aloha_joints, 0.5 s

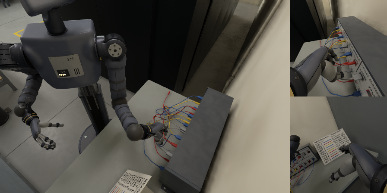R joints -43 8 9 138 74 -43 -2, 315 -117 242, 22 86 -46, 97 -14 20, 96, tips 15 -12 123, 21 106 124, 4 106 125, -13 107 122, -28 104 102. L joints 15 -4 8 107 -61 -115 115, 432 408 212, 31 41 -86, 78 -62 -2, 9, tips 17 -30 105, 18 -64 106, 6 -43 73, -10 -40 65, -22 -39 58. Torso joints 881. Base. Camera 749 209 979, -62 16 -77, 22 98 3
[0.255, -0.064, 0.141, 1.864, -1.057, -2.008, 2.002, 0.09, 0.017, -0.030, 0.105, 0.018, -0.064, 0.106, 0.006, -0.043, 0.073, -0.010, -0.040, 0.065, -0.022, -0.039, 0.058, -0.749, 0.137, 0.149, 2.403, 1.287, -0.750, -0.035, 1.00, 0.015, -0.012, 0.123, 0.021, 0.106, 0.124, 0.004, 0.106, 0.125, -0.013, 0.107, 0.122, -0.028, 0.104, 0.102, 0.881, 0.000, 0.000, 0.000]

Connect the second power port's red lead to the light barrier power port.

[0.129, -0.078, 0.441, 2.118, -1.108, -2.010, 1.912, 0.12, 0.018, -0.028, 0.107, 0.017, -0.065, 0.108, 0.006, -0.043, 0.074, -0.010, -0.040, 0.066, -0.021, -0.039, 0.059, -0.750, 0.135, 0.147, 2.405, 1.283, -0.749, -0.033, 1.00, 0.015, -0.012, 0.123, 0.021, 0.106, 0.124, 0.004, 0.106, 0.125, -0.013, 0.107, 0.122, -0.028, 0.104, 0.102, 0.881, 0.000, 0.000, 0.000]
